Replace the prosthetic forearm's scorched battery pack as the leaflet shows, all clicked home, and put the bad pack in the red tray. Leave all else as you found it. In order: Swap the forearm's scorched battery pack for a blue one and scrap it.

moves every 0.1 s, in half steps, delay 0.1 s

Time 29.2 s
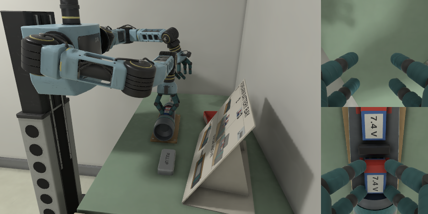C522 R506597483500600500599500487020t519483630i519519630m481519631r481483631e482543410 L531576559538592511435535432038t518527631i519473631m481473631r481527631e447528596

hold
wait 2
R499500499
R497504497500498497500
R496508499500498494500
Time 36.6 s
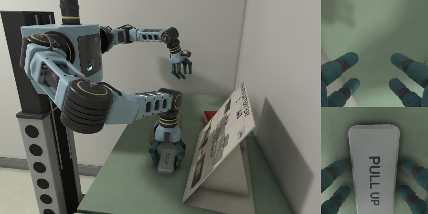C522 R506618422500600500599500487059t519463631i519538631m481538631r481462631e460545363 L531576559538592511435535432038t518527631i519473631m481473631r481527631e447528596

Rt500505500i500495500m500495500r500505500
Rt500505500i500495500m500495500r500505500
R499500499t500505500i500495500m500495500r500505500
Rt500499500i500500501m500500499r500505500
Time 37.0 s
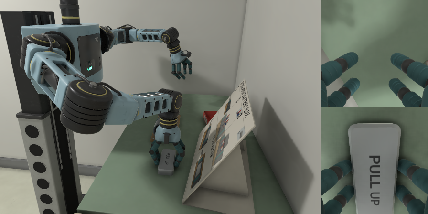C522 R506618421500600500599500487050t519468631i519534631m481534631r481468631e460546363 L531576559538592511435535432038t518527631i519473631m481473631r481527631e447528596

Rt500505499i500491499m500491498r500508499
Rt500516497i500475494m500475494r500524494
R499496499t500526492i500461485m500461486r500537486
R497480500501500499500t500527491i500460483m500459483r500540483
R497456500501500496500
R496424499502500486500
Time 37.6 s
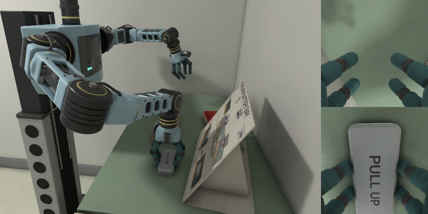C522 R506617421500600500599500487045t519470630i519531631m481531631r481470631e459545362 L531576559538592511435535432038t518527631i519473631m481473631r481527631e447528596

R496398502504500476500
R495380511505500469500
R494374524506500464500
R495378540507500463500
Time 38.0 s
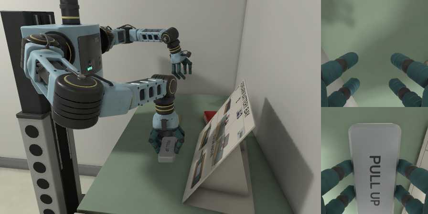C522 R506600422514599502598487487045t519470630i519531631m481531631r481470631e455538357 L531576559538592511435535432038t518527631i519473631m481473631r481527631e447528596

R496388557507500463500
R498410581505500477500
R500430605501500496500
R502454623499500510500
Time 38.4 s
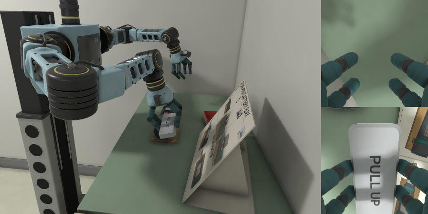C522 R506583432531595505594470486045t519470630i519531631m481531631r481470631e461534361 L531575559538592511435535432038t518527631i519473631m481473631r481527631e447528596

R501474633496500516500
R501488636498500517500
R500494637498500517500
R498496636499500516500
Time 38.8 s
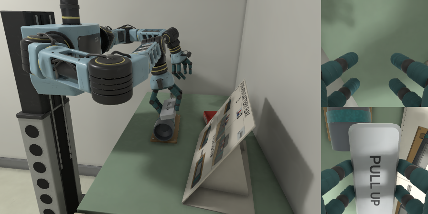C522 R507579454522597503597478486045t519470630i519531631m481531631r481470631e476533381 L531576559538592511435535432038t518527631i519473631m481473631r481527631e447528596

R498498636499498516500
R501502636499498516500
R501510633499500516500
R502534617498500517500
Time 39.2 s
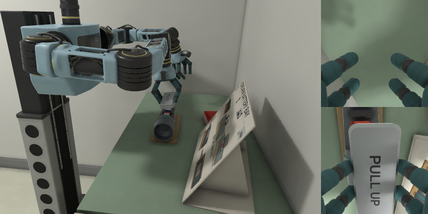C522 R507579476512599502598488487045t519470630i519531631m481531631r481470631e483533404 L531576559538592511435535432038t518527631i519473631m481473631r481527631e447528596

R500560596499500518500
R499572559499500516500
R498570528500500511500
R499548507
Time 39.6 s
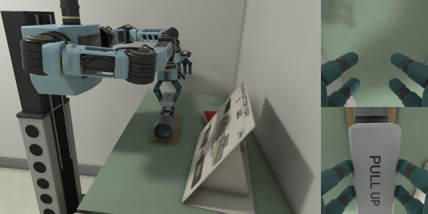C522 R507588491502600500599498487045t519470630i519531631m481531631r481470631e483536419 L531576559538592511435535432038t518527631i519473631m481473631r481527631e447528596

hold
hold
hold
hold
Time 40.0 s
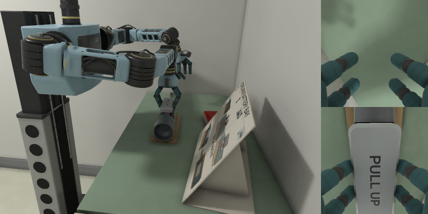C522 R507592492500600500599500487045t519470630i519531631m481531631r481470631e483538419 L531576559538592511435535432038t518527631i519473631m481473631r481527631e447528596

hold
hold
hold
R498498496
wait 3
R497500497
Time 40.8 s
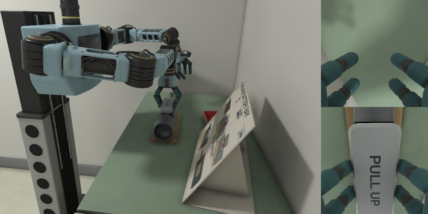C522 R507592491500600500599500487045t519470630i519531631m481531631r481470631e483538418 L531576559538592511435535432038t518527631i519473631m481473631r481527631e447528596

R497504497499498501500
R497508497496498502500
R497510497
R496512499
R496512499
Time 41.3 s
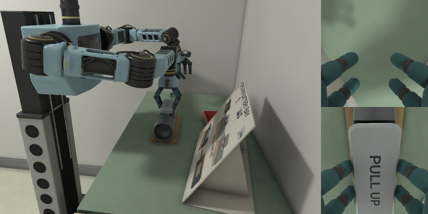C522 R507594491500600498599500488045t519470630i519531631m481531631r481470631e483538419 L531576559538592511435535432038t518527631i519473631m481473631r481527631e447528596

R497512497
R497512497
R499514499
R499514499
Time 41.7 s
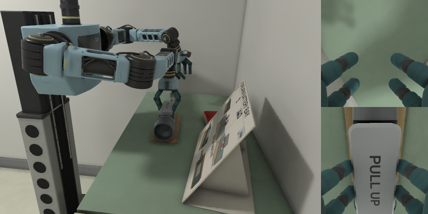C522 R507596491500600498599500488045t519470630i519531631m481531631r481470631e482539419 L531576559538592511435535432038t518527631i519473631m481473631r481527631e447528596

R499514499
R497512497
R496512499
R497512497
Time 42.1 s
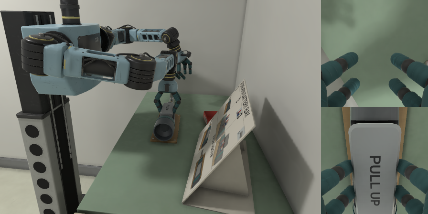C522 R507598491500600498599500488045t519470630i519531631m481531631r481470631e482540420 L531576559538592511435535432038t518527631i519473631m481473631r481527631e447528596

R499512499
R499514499
R499514499
R497514497
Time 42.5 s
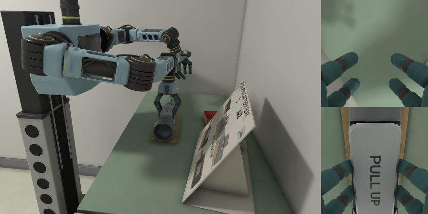C522 R507601491500600498599500488045t519470630i519531631m481531631r481470631e482541420 L531576559538592511435535432038t518527631i519473631m481473631r481527631e447528596

R497516497
R497520497
R497524497
R497528497
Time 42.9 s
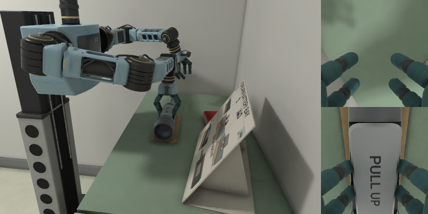C522 R507601492500600499599500488045t519470630i519532631m481531631r481470631e482541420 L531575559538592511435535432038t518527631i519473631m481473631r481527631e447528596

R500500497500500500500
hold
R500500497
hold
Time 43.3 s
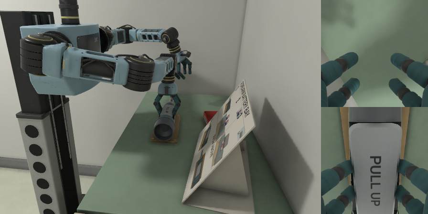C522 R507601492500600499599500488045t519470630i519532631m481531631r481470631e482541420 L531576559538592511435535432038t518527631i519473631m481473631r481527631e447529596

hold
hold
R498502496499500501500t500520495i500469490m500469490r500530490
R498504496t500507499i500489498m500489498r500511498
Rt500499500i500501500m500501500r500499500
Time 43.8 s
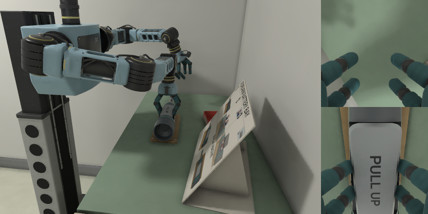C522 R507601491500600498599500488046t519470630i519532631m481532631r481470631e482541420 L531576559538592511435535432038t518527631i519473631m481473631r481527631e447528596

Rt500497500i500503500m500503500r500497500
Rt500495500i500505500m500505500r500495500
R497498497t500491500i500508500m500508500r500491500
R496474499i500506500m500506500
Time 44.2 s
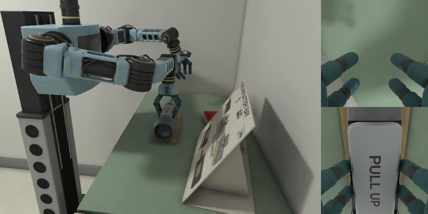C522 R507602491499600498599500488057t519464630i519537631m481537631r481464631e482542420 L531576559538592511435535432038t518527631i519473631m481473631r481527631e447528596

R494446500501500499500t500496501i500503500m500503500r500495500
R489418497508500491500
R479404496515500484500
R469394495522500474500
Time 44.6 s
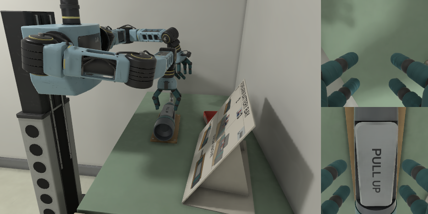C522 R506591491504600502599497488064t519460631i519540631m481540631r481460631e483537416 L531576559538592511435535432038t518527631i519473631m481473631r481527631e447528596

R459392494527500468500
R455394493533500465500
R456398494533500465500
R460412495529500469500
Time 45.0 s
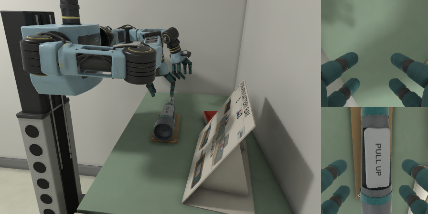C522 R500573491522596518597480486064t519460631i519540631m481540631r481460631e483531405 L531576559538592511435535432038t518527631i519473631m481473631r481527631e447528596

R469432495522500477500e496488466
R480458498514500485500
R490478499
hold
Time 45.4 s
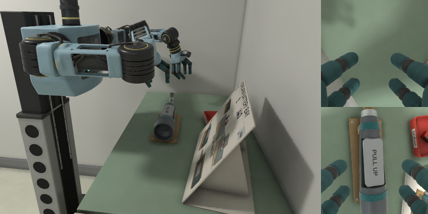C522 R497565491532591527594471483064t519460631i519540631m481540631r481460631e483529401 L531576559538592511435535432038t518527631i519473631m481473631r481527631e447529596

hold
hold
hold
hold
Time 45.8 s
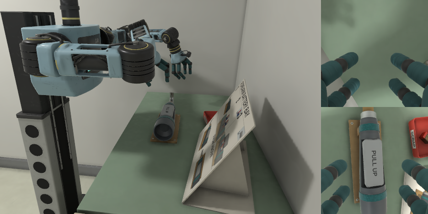C522 R496564491533590528594471483064t519460631i519540631m481540631r481460631e483529401 L531576559538592511435535432038t518527631i519473631m481473631r481527631e447529596

hold
hold
hold
hold
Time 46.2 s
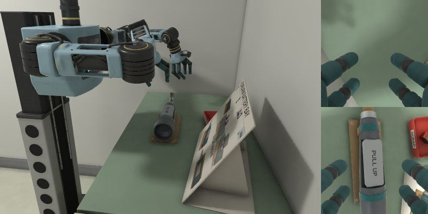C522 R497564491532590528594471483064t519460631i519540631m481540631r481460631e483529401 L531576559538592511435535432038t518527631i519473631m481473631r481527631e447529596

done
